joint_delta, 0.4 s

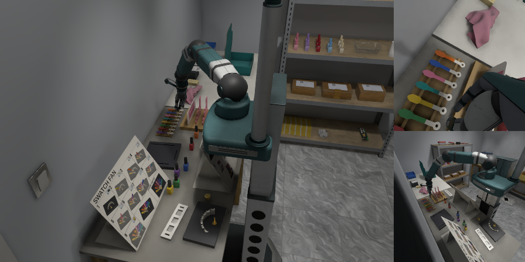R joints 54 79 60 36 52, 447 -476 111, 21 52 -83, -19 -81 -56, 4, tips 15 33 123, 16 60 124, 6 44 74. Torso joints 880. Base. Camera -74 1110 1193, 20 -77 -60, -97 -23 -3

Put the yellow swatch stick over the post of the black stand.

R484440646278483506t499496501i499505501m500500501 B500500500
